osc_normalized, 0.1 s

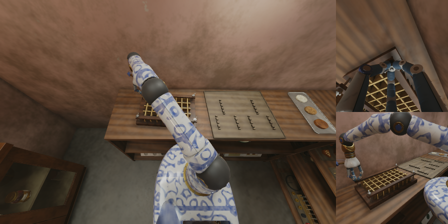R 589 333 96, 0 0 -100, 44 -90 0, 10, tips 0 -12 146, 10 5 145, -15 6 146. Base. Head 0 57. Camera 10 152 728, 54 0 -84, 0 -100 0

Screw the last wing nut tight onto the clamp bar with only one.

[0.001, -0.002, 0.000, -0.006, 0.001, -0.355, 1.00, 0.000, 0.000, 0.000, 0.000, 0.000, 0.000, 0.006, 0.008, -0.005, 0.000, 0.000, 0.000, 0.000, 0.000]
